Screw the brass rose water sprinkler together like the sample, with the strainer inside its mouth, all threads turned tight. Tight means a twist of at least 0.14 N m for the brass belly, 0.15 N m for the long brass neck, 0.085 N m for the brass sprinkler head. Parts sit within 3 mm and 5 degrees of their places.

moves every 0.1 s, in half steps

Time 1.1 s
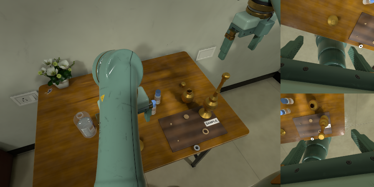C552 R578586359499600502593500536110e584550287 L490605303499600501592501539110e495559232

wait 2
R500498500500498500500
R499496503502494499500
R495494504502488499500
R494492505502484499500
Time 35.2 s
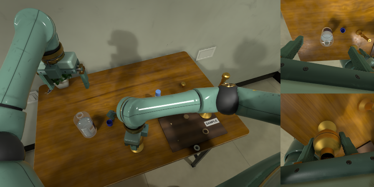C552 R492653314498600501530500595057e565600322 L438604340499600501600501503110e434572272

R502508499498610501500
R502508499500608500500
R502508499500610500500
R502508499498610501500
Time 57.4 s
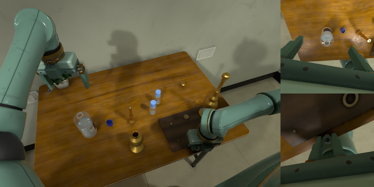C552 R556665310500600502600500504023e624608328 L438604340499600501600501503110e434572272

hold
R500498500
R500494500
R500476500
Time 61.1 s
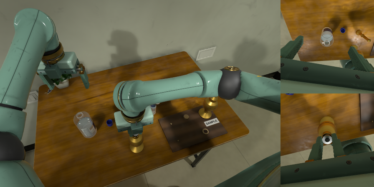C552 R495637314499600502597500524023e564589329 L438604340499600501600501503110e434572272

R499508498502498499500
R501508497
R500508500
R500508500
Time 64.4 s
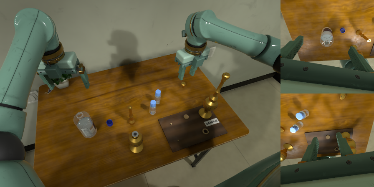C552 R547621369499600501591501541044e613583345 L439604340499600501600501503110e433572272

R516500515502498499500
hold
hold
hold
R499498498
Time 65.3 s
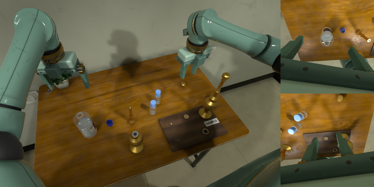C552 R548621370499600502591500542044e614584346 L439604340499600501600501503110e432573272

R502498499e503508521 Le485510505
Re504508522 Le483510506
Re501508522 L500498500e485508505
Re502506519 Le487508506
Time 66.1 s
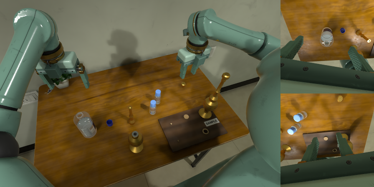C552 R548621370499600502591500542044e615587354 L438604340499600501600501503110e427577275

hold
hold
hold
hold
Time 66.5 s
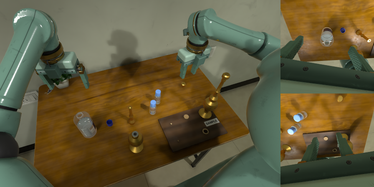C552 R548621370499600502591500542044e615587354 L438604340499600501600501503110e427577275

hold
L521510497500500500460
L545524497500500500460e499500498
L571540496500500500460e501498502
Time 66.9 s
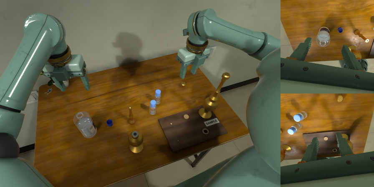C552 R548621370499600502591500542044e615587354 L444608340499600501600501503070e427577275

L591548496500500500470
L602552497
L602552497
L601552495
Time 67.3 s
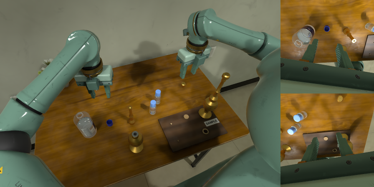C552 R548621370499600502591500542044e615587354 L465619339498600501600502503044e430580279

L601552495
L591548498e533534533
L581542498e534534531
L563532498
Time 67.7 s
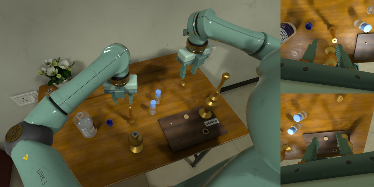C552 R548621370499600502591500542044e615587354 L484629339499600500600501503044e437587286

L542520496
L522510496
hold
hold
hold
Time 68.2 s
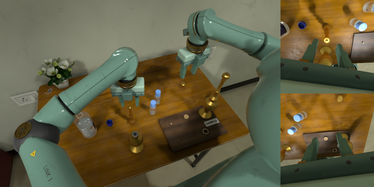C552 R548621370499600502591500542044e615587354 L488631339499600501600501503044e439588288

hold
L498522501
L497546503
L499564503
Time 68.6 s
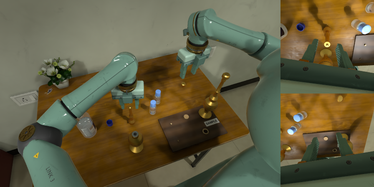C552 R548621370499600502591500542044e615587354 L488637339499600500600501503044e440592287

L500570500502500499500
R501498497 L499570498e509558485
L499564498
L501548497
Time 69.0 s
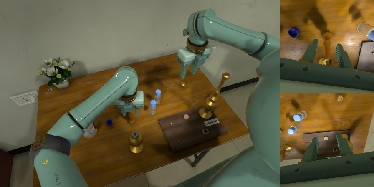C552 R548621370499600502591500542044e615587354 L487650339499600501600501503044e441603285

L501530497
L501514497
hold
hold
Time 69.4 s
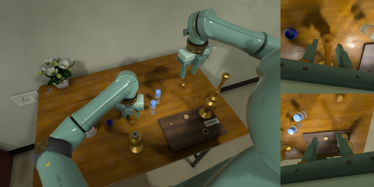C552 R548621370499600502591500542044e615587354 L488655339499600501600501503044e442606284

L500498500500500500460
L500498500500500500460
L500500500500500500470
hold
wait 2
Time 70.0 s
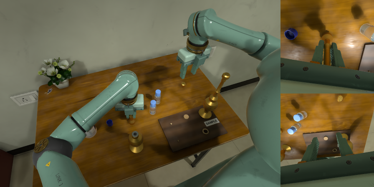C552 R548621370499600502591500542044e615587354 L488655339499600501600501503017e442606284

L501480497
L504456494500498500500
L506432480500490500500
L509416463500480500500
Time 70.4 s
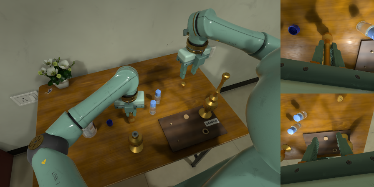C552 R548621370499600502591500542044e615587354 L488647337499600501600501506017e440600285

L510408449500472500500
L513408441498468501500e473424495
L512412435498466501500
L511416433498466501500
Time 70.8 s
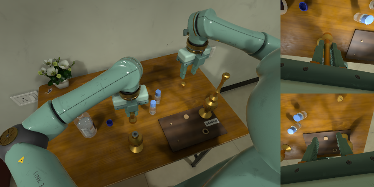C552 R548621370499600502591500542044e615587354 L491628326498600502596501527017e434584283

L511428433497466499500
L511442438497466499500
L512466448497472499500
L510490460498478501500
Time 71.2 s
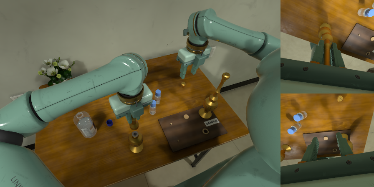C552 R548621370499600502591500542044e615587354 L494616313498600501587501549017e430570279

L507510477500488500500
L504520489e497522499
L501520497
L500514500
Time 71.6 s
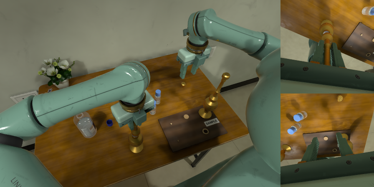C552 R548621370499600502591500542044e615587354 L494619310498600501585501553017e430572279

L499510498
L499508498
hold
hold
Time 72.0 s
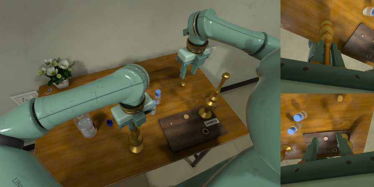C552 R548621370499600502591500542044e615587354 L494622310498600501585501553017e430574279

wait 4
L501498497
hold
hold
hold
L500500500
L498502501
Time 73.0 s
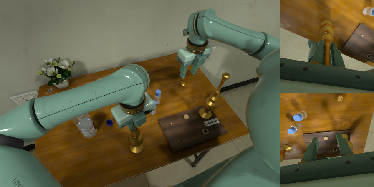C552 R548621370499600502591500542044e615587354 L494622310498600501585501553017e430574279

L497502499
L497502499
L499504498
L499508498
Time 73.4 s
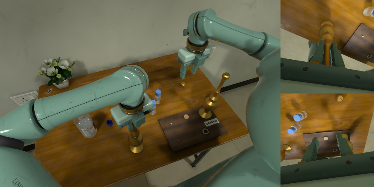C552 R548621370499600502591500542044e615587354 L494622310498600501585501553017e429575278

L501508497
L502504499
L500502500
L499502498
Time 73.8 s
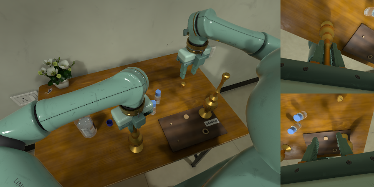C552 R548621370499600502591500542044e615587354 L494624310498600501585501553017e429576278

L499504498
L499504498
L500506500
L502506499
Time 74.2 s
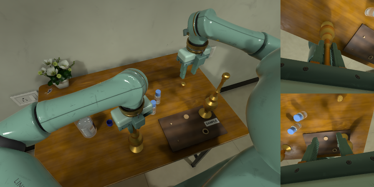C552 R548621370499600502591500542044e615587354 L494625310498600501585501553017e429577278

L502504499
hold
hold
L502504499
L501508497500506500500
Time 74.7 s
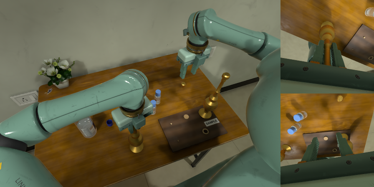C552 R548621370499600502591500542044e615587354 L494626310498600501585501553017e429577278

L501508497500544500500
L499508498498584501500e503540501
L499508498498606501500
L501508497498610501500
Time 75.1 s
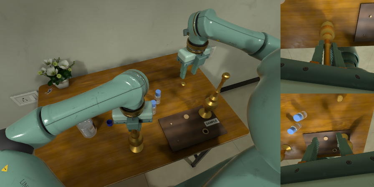C552 R548621370499600502591500542044e615587354 L493626310499600502600501496018e430582279

L501508497498610501500e508544503
L500508500500610500500e509548500
L499508498500612500500e508548498
L499508498500612500500
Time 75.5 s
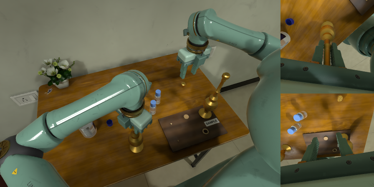C552 R548621370499600502591500542044e615587354 L493626311500600502566502425017e431590279

L502508499498610501500e507524501
L502508499499612503500e503512501
L499508498501610502500e502508499
L500508500500610500500e499506498
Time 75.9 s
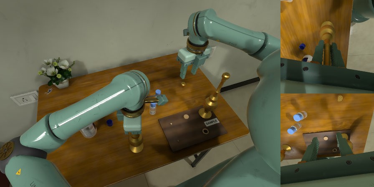C552 R548621370499600502591500542044e615587354 L493626311501600502492502400017e432593279

L500508500500610500500e499506498
L499508498500610500500e501504497
L501508497500612500500e501510497
L502508499500612500500e504512498
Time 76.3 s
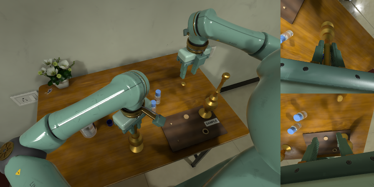C552 R548621370499600502591500542044e615587354 L494626312502600500422501437017e432593279

L502508499500610500500e502510499
L500508500500610500500e499506498
L499508498500610500500e498508496
L499508498500610500500e500506496
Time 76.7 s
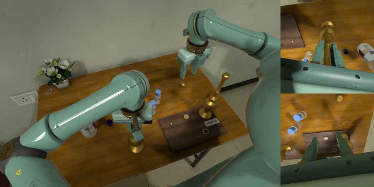C552 R548621370499600502591500542044e615587354 L494626312501600499400501502017e432593279

L500508500500610500500e501508497
L500508500500610500500e502508499
L500508500500610500500e502508499
L500508500500612500500e501508497
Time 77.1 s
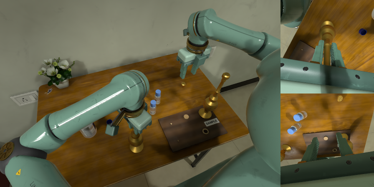C552 R548621370499600502591500542044e615587354 L495626311500600499440501580017e432593279

L499508498500612500500e501510497
L499508498500604500500e504514498
L499508498500566500500
L501508497500524500500
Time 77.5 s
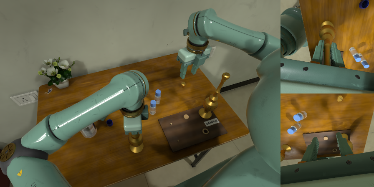C552 R548621370499600502591500542044e615587354 L494626311499600499493501600017e432594279

hold
L500508500500502500500
hold
hold
L499502498
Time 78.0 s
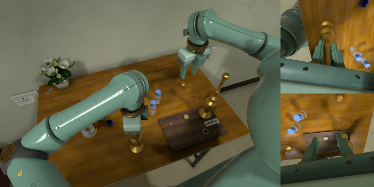C552 R548621370499600502591500542044e615587354 L494626311499600499495501600017e432595279

L499498498500500500514
hold
hold
hold
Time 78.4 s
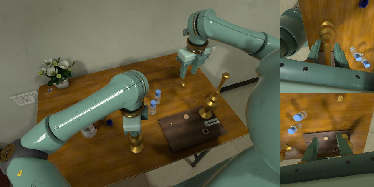C552 R548621370499600502591500542044e615587354 L494626311499600499495501600031e432594279

L500498500498492501500
L502498499500454500500
L502500499500414500500
L501500497500394500500
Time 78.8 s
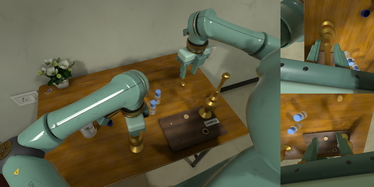C552 R548621370499600502591500542044e615587354 L495626311499600499473501596031e431591279

L501498497500392500500
L501498497500390500500e492466497
L500498500500390500500
L500500500500390500500
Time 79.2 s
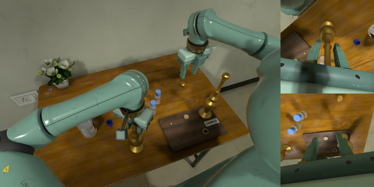C552 R548621370499600502591500542044e615587354 L494626311500600498407501538031e430582279

L500500500500390500500
L502498499500390500500
L502498499502390499500
L500500500500390500500
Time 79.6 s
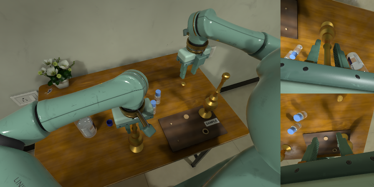C552 R548621370499600502591500542044e615587354 L494626312502600500409501459031e429574278

L499500498500390500500e499470498
L501498497500388500500
L502498499500388500500
L502498499500390500500
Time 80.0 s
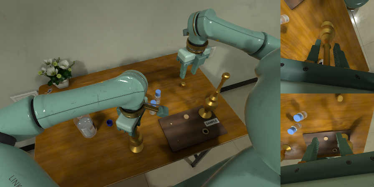C552 R548621370499600502591500542044e615587354 L493626312501600501468501405031e430567278

L502498499500392500500
L500498500500390500500
L500498500500398500468
L499498498500436500500
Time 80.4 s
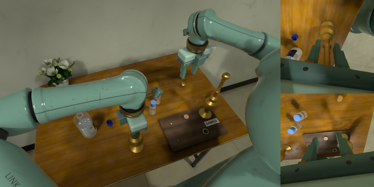C552 R548621370499600502591500542044e615587354 L493626311500600502544502410018e431559278

L499498498500476500500
hold
L502500499500500500500
L502504499
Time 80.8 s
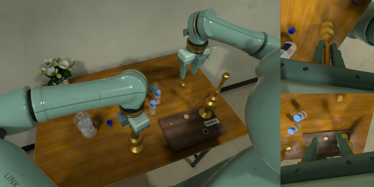C552 R548621370499600502591500542044e615587354 L493626311500600502554501416018e431558278

L501508497500508500500
L499510498499544498500
L500510500499582498500
L500508500500602500500
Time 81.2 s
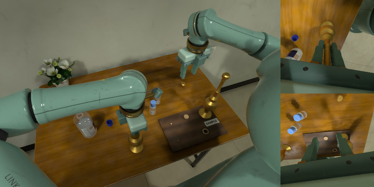C552 R548621370499600502591500542044e615587354 L493626311501600502535501406018e430561278

L499508498500606500500
L499508498500610500500
L500508500500608500500
L500508500500608500500
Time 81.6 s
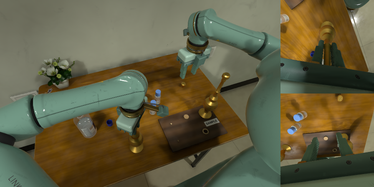C552 R548621370499600502591500542044e615587354 L493626312502600500451501413018e429568278

L500508500500608500500e499550503
L500508500500608500500
L500510500500608500500
L500508500502608499500
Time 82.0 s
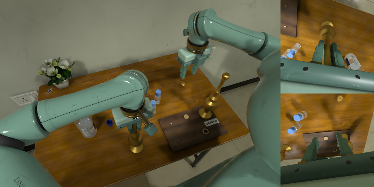C552 R548621370499600502591500542044e615587354 L494626312501600499404501472018e429576279

L500508500501610497500
L502508499499608498500
L502508499500608500500
L502508499500608500500
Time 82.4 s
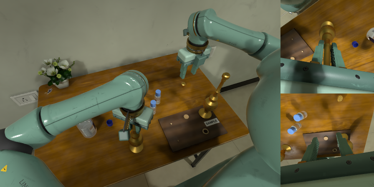C552 R548621370499600502591500542044e615587354 L494626312500600499413501548018e430583279

L500508500500608500500
L502510499500608500500e510552502
L502510499500608500500e512552501
L502510499500610500500e513548500
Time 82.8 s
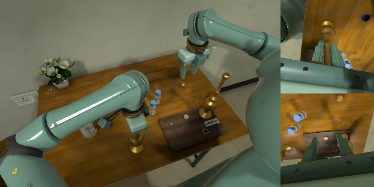C552 R548621370499600502591500542044e615587354 L495626311499600499463501593018e431591279

L502508499500600500500e513542499
L501508497500564500500
L500508500497524499500
hold
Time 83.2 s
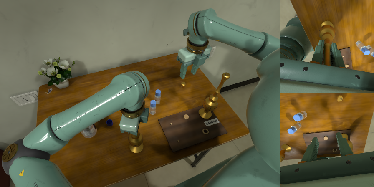C552 R548621370499600502591500542044e615587354 L494626311499600499519501598018e433596279

L501508497500502500500
hold
hold
L502504499
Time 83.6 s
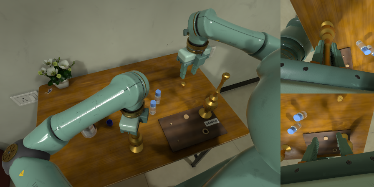C552 R548621370499600502591500542044e615587354 L494626310499600499519501598018e433596279

L502500499500500500515
L501500497500500500514
hold
hold
